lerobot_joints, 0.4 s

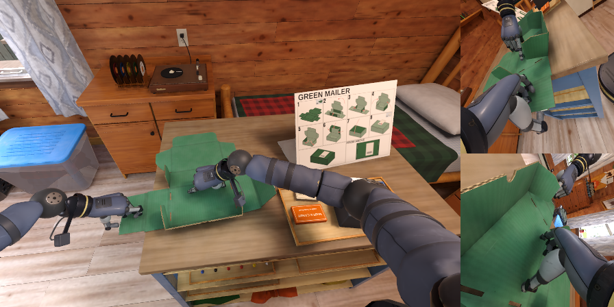R joints 50 28 -71 86 63 -44 -47, 560 -28 11, 39 -2 -92, 2 100 -1, 76, tips 15 -15 121, 15 108 123, 6 44 74, -10 41 66, -21 39 59. L joints 51 56 -76 85 112 -46 -71, 499 240 -3, 3 -8 -100, -24 97 -9, 30, tips 16 -16 107, 16 -78 108, 6 -44 74, -10 -40 66, -21 -39 59. Torso joints 760. Base. Head -12 46. Camera 123 -18 633, 68 -15 -72, -22 -98 0
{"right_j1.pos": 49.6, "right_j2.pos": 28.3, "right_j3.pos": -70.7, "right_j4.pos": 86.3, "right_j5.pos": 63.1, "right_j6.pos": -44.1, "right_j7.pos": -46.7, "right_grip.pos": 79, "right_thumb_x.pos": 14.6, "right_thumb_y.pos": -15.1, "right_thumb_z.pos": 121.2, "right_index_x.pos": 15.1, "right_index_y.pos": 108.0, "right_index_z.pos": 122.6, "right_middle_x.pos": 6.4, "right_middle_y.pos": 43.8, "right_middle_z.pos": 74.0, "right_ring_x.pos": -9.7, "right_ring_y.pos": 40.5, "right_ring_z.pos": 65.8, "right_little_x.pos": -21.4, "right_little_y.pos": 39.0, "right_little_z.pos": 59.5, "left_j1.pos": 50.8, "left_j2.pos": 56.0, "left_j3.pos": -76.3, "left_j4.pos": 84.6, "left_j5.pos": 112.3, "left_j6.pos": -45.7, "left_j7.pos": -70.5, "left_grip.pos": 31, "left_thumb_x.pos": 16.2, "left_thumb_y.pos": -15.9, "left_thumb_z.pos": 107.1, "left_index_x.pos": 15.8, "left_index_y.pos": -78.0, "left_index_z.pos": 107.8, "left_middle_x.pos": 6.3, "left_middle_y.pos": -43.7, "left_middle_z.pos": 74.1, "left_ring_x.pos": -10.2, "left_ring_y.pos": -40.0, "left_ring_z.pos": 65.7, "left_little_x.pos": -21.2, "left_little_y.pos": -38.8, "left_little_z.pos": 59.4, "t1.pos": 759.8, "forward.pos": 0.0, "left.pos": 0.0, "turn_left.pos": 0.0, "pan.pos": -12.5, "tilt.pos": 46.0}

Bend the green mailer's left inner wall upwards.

{"right_j1.pos": 49.0, "right_j2.pos": 27.1, "right_j3.pos": -71.5, "right_j4.pos": 82.9, "right_j5.pos": 64.3, "right_j6.pos": -43.5, "right_j7.pos": -49.0, "right_grip.pos": 63, "right_thumb_x.pos": 18.8, "right_thumb_y.pos": -7.5, "right_thumb_z.pos": 123.0, "right_index_x.pos": 22.1, "right_index_y.pos": 107.1, "right_index_z.pos": 123.6, "right_middle_x.pos": 5.7, "right_middle_y.pos": 43.9, "right_middle_z.pos": 74.1, "right_ring_x.pos": -9.8, "right_ring_y.pos": 40.5, "right_ring_z.pos": 65.8, "right_little_x.pos": -20.7, "right_little_y.pos": 39.2, "right_little_z.pos": 59.8, "left_j1.pos": 51.1, "left_j2.pos": 54.6, "left_j3.pos": -76.6, "left_j4.pos": 84.4, "left_j5.pos": 111.3, "left_j6.pos": -45.5, "left_j7.pos": -69.0, "left_grip.pos": 31, "left_thumb_x.pos": 16.5, "left_thumb_y.pos": -15.3, "left_thumb_z.pos": 107.1, "left_index_x.pos": 16.3, "left_index_y.pos": -78.2, "left_index_z.pos": 107.6, "left_middle_x.pos": 6.6, "left_middle_y.pos": -43.5, "left_middle_z.pos": 74.0, "left_ring_x.pos": -10.3, "left_ring_y.pos": -40.6, "left_ring_z.pos": 64.8, "left_little_x.pos": -21.0, "left_little_y.pos": -39.0, "left_little_z.pos": 58.8, "t1.pos": 758.5, "forward.pos": 0.0, "left.pos": 0.0, "turn_left.pos": 0.0, "pan.pos": -12.5, "tilt.pos": 46.0}
